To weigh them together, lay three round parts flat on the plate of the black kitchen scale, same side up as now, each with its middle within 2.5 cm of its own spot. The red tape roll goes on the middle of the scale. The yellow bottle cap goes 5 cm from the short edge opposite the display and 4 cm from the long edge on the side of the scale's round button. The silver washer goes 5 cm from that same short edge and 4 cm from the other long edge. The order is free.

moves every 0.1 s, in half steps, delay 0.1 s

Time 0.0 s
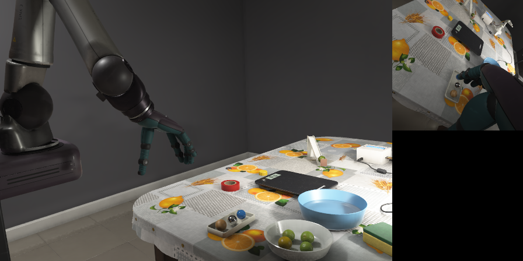C510 R478551437500600500574500567096t515488623i521606624m504606625r487607622l472604602e419430451

hold
Rm500498500
Ri498500500m500481499r500489501l500498501
Ri496500500m500456485r500458494l502476507
Ri495500500m502444462r502436467l506446496
Rm502457456r503447447l507438468
Ri498500500m502481467r502476454l504461454
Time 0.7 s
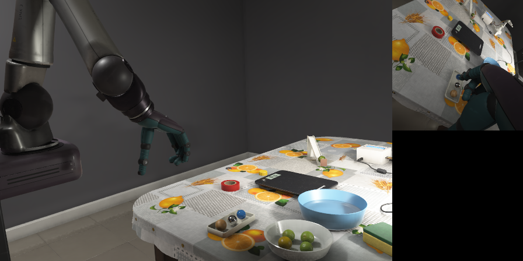C510 R478551437500600500575500567077t515488623i517605624m505554601r488552605l476565606e419430451

Rr501496475l502487462
Rm500499493l500501484
Rt500501500i499499500m500500496r500500496l501500495
R500500503t500504501i500496501l501500497
R501500507t500512503i500488503m500500497r500500497
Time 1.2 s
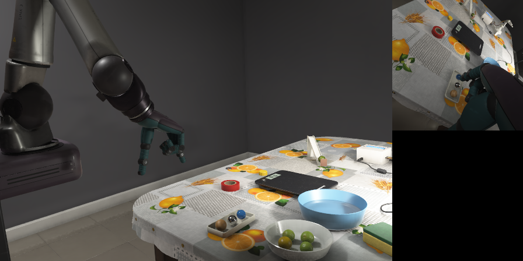C510 R478551437500600500575500567070t515489623i515603624m506544575r490540566l479539561e419430451

R504500516t500502501i500499501m500500499r500500499l500500499
R506500524t500501500i499500500r500500501
R510502537t500498499i500503499
R514502547i500499500r500500501
R519504559t500504501i500495501
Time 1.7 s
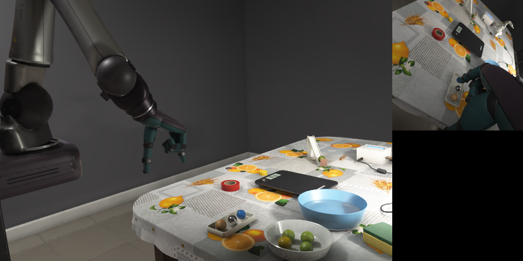C510 R479551442500600500574500567064t515493624i515600625m506544574r490540566l479539560e418430451

R523502569t500511502i500488502m500500498r500501498l500500498
R526502577t500506501i500495501m500499500r500500499l501500500
R528502586500502500500t500515501i500486501m500500498r500501498l501500498
R531502594t500499499i500503499m500500502r500500501l500500501
R532504602t500499500i500501500m500500501
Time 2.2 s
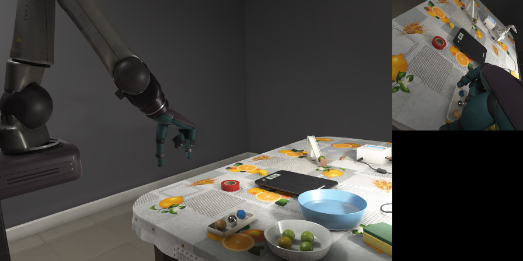C510 R485552456499600500575501566045t515505626i515587627m506544573r490540565l479539558e418430454

R536504609t500506500i501495500m500500499r500500499l500500499
R538506615501502499500t500501500i500499500m501500500r500500501l501500500
R542506622t500509500i500491500m500500498r500500498l501500498
R545506628t500496498i500505498m500500502r500500501l500500501
R545504630
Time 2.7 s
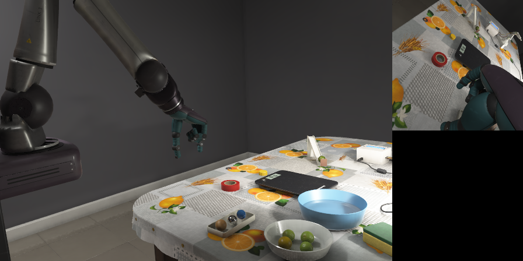C510 R494554481499600500576500566040t515509626i515584627m506544573r490540565l479539558e423431460

R544502632t500497495i500502493
R542502633500502500500t500504494i500496495
R542500633t500509500i500491500m500500498r500500499l500500499
R544498632t500499499i500500497m500500499r500500501l501500500
R544498632500502497500t500501494i500499492
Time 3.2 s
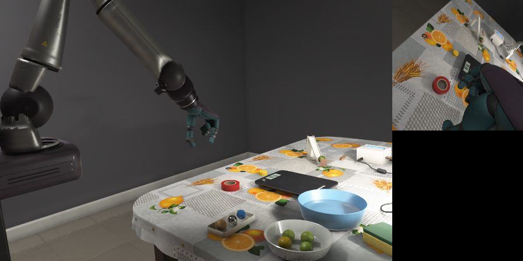C510 R503554508499600500576501565037t516511622i515582623m506544573r490540565l478539559e430436472

R544498629t500501490i500501492m500500501r500500501
R545500630t499503491i499498492
R545502628501502499500t500503492i500497493e511548597
R545504625t500503500i500496499r500500499
R541506620t500509498i501491498m500500497r500500497l500500498
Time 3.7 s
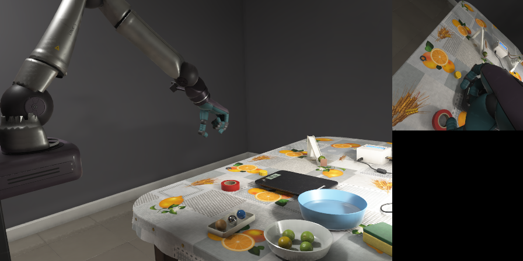C510 R513555534499600500577501564033t516514610i515580610m506544574r490540566l479539559e432444491

R537506616t500503500i501497499m500500499r500500499l499500500
R536506609t500507498i501493497m500500498r500500498l500500499
R535504602501502499500t500499496i500500498m500500502r500500502l500500501
R532504593i500498499e502562567
R530502587i500500499l500500501e505560558
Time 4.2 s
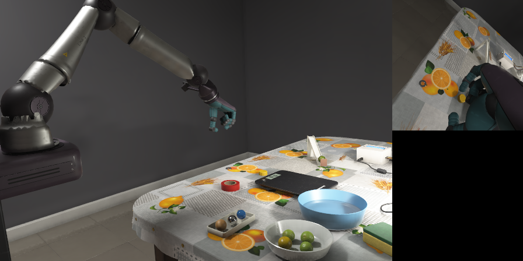C510 R520556554499600500577501564024t516520608i516573608m506544573r490540565l479539559e432454506

R526500577t501502499i500499499e507556548
R525498567i501496498m500500499r500500499e507552543
R519500559t501503500i500499500m501500500r499500500e507548534
R517500547t500502500i500497500m500500499r500500499e507542529
R511500536t500501500i500502501m500500501r500500501e506534521
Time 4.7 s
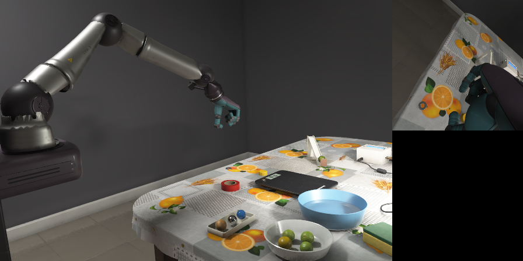C510 R525557569500600500577500563021t517521606i517571607m507544574r490540566l478539559e433465516

R509498524e505524514
R505498514e505516509
Re504510504
Rr500500499
hold
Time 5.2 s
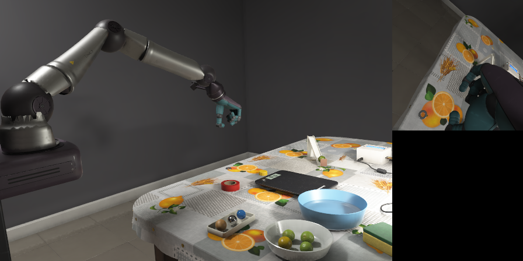C510 R527557573500600500578500563021t516522606i517572608m506544575r490540567l478539559e434470519

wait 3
R500496497
hold
R499496496
hold
hold
R500498497
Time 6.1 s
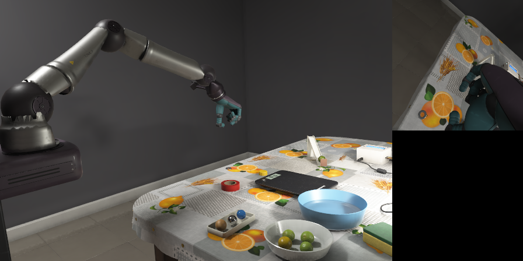C510 R527556573500600500577500563021t516522606i517572608m506544575r490540566l478539559e434469519

hold
R500500497
R500508497e501512501
R500522497e501526501
R500540497e501542501
R500556497e504554502
R500562497e504560502
